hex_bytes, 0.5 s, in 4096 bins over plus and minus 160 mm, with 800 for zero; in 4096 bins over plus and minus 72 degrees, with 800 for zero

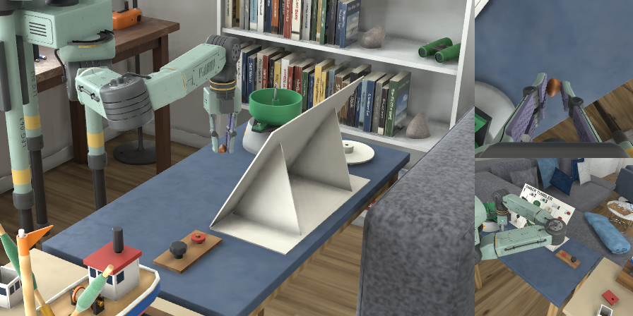R -27 800 1824, 0 100 0, -95 0 -30, 21. Base. Camera 862, 1 42 91, 100 -1 0

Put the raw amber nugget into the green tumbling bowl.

7766654087F87FB801FF5800800800
